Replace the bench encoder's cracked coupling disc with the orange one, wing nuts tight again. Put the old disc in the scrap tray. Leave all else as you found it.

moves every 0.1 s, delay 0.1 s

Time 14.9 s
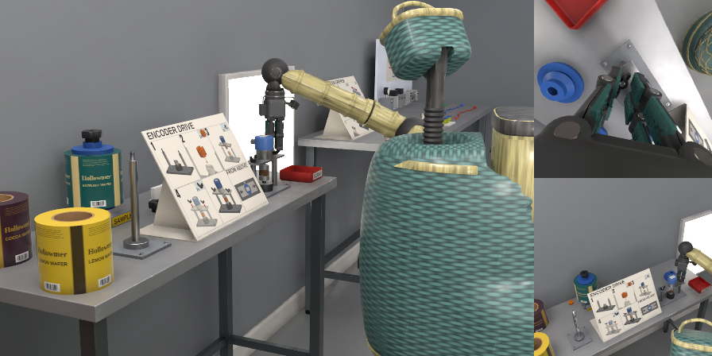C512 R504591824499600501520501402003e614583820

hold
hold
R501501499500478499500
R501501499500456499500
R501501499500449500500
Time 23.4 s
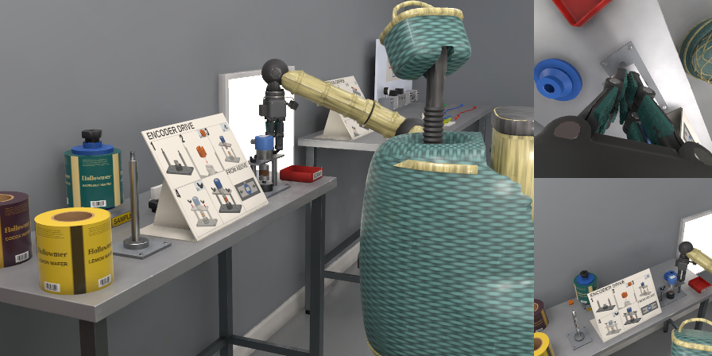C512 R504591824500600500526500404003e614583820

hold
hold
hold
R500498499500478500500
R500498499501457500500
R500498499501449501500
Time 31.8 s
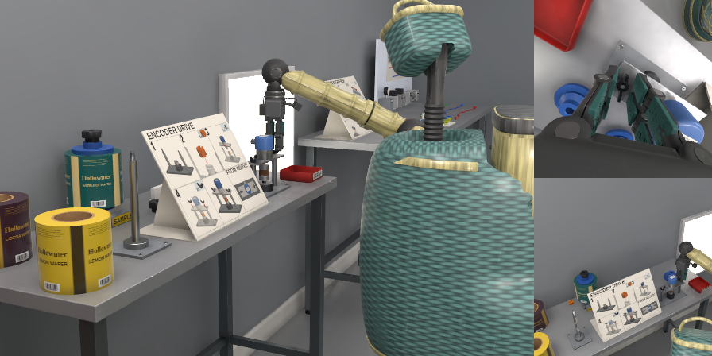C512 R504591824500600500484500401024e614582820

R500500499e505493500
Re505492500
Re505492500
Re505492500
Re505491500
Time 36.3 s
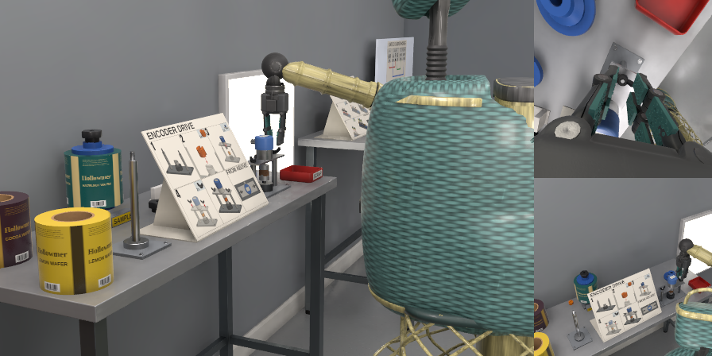C512 R504586824500600500586500449024e619563820

R500500499500551500500
R500500499500552499500
R500500499499547499500
R500500499500529500500
R500500499500512500500
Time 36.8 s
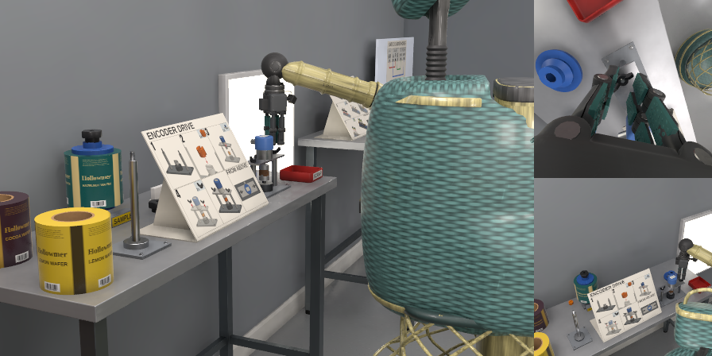C512 R504587824500600500529500404024e619563820

R500500499500505500500
R500500499500504500500
R500500499500504500500
R500500499500504500500
R500500500500504500500
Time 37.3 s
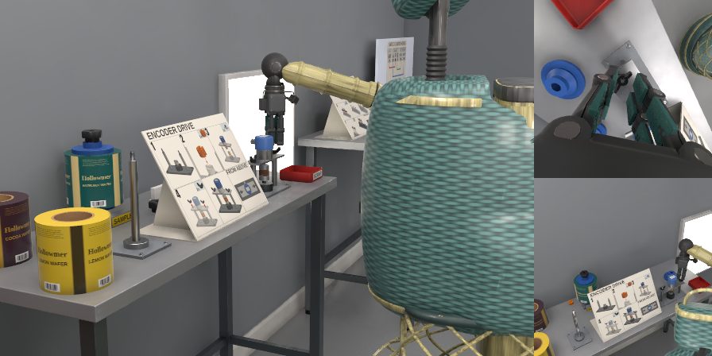C512 R504587824500600500520500402024e619563820

R500500500500503500500
R500500499
hold
hold
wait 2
R500501500500497500507
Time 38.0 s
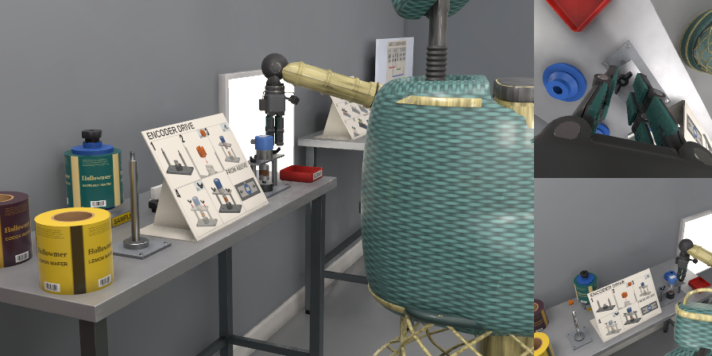C512 R504587824500600500518500402024e620564820

R500503500500494500500
R500507499
R499511498
R499508499
hold
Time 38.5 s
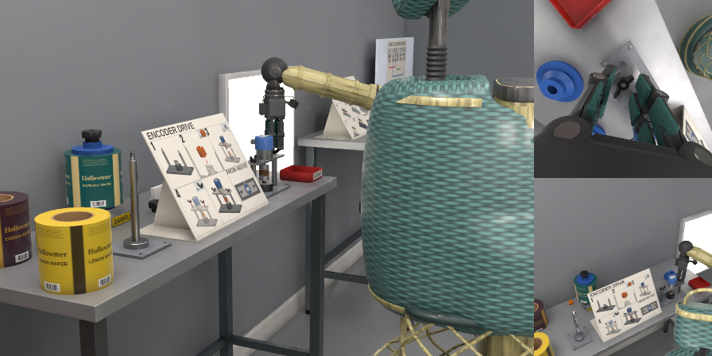C512 R504591824500600500523500403031e620565820

R500499499
R500499499500500500469
hold
hold
hold
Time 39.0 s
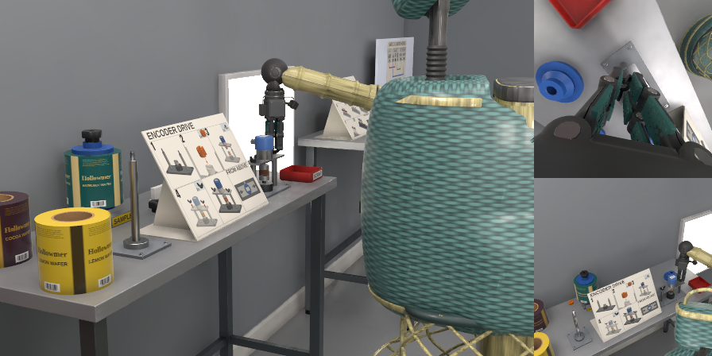C512 R504591824500600500523499403003e620565820

R500499500
hold
hold
hold
R500499500501478501500
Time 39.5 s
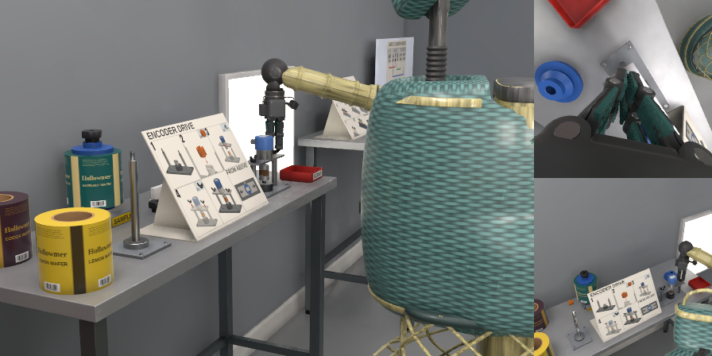C512 R504591824500600500523500403003e620565820

R500499500501456501500
R500499500501449500500
R500499500500449500500
R500499500500448501500
R500499500501448501500
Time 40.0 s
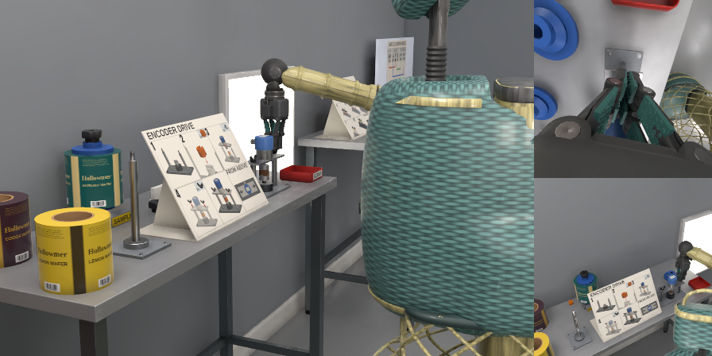C512 R504591824500600500595500468003e620565820

R500499500501449501500
R500499500501449500500
R500499500501448500500
R500499500501448501500
R500499500501448501500
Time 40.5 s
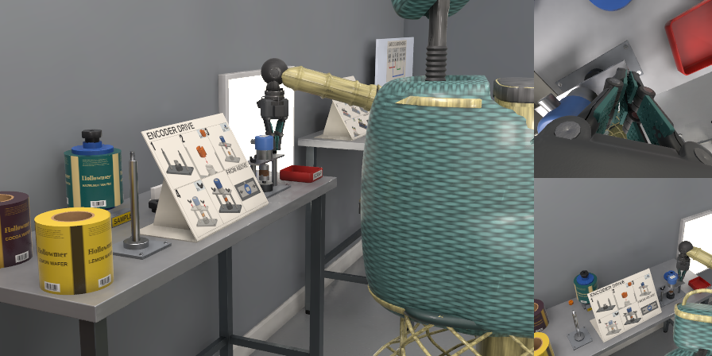C512 R504591824500600499585500552003e620565820

R500499500501448500500
R500499500502449501500
R500499500501449501500
R500499500501448501500
R500499500501448501500
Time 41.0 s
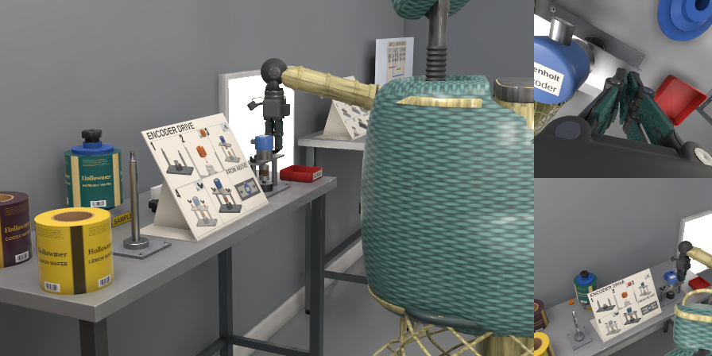C512 R504591824501600500505500600003e620565820

R500499500501448501500
R501499500501449501500
R501499500500449501500
R500499500500448501500
R500499500500448501500
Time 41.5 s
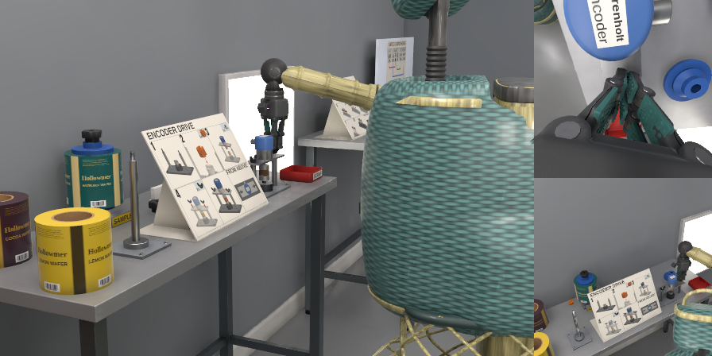C512 R504591824501600500420500560003e620565820

R500499501500448501500
R500499501500450501500
R500499501500459501500
R500499501500471500518
R500499501500485500500
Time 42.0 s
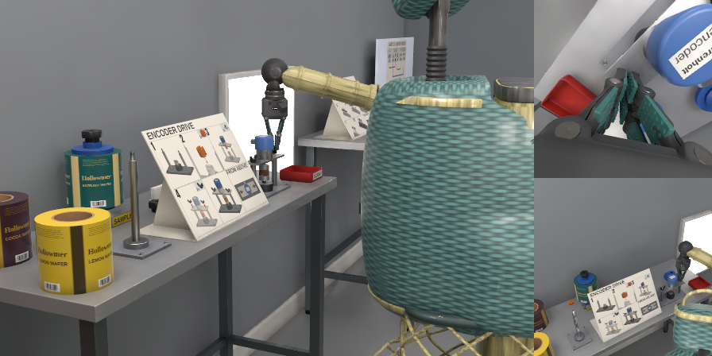C512 R504591824500600500401500484006e620565820

R500499500500495500500
hold
hold
hold
hold
